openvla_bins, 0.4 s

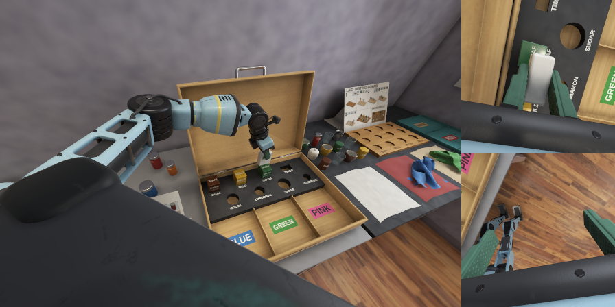R 563 95 205, 0 73 68, 90 30 -32, 110. L 150 3 665, 32 61 72, 33 64 -69, 25. Base. Head 26 43. Camera 1446, 0 -73 -68

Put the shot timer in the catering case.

128 128 128 128 128 128 255 128 128 128 128 128 128 3 173 83 126 128 128
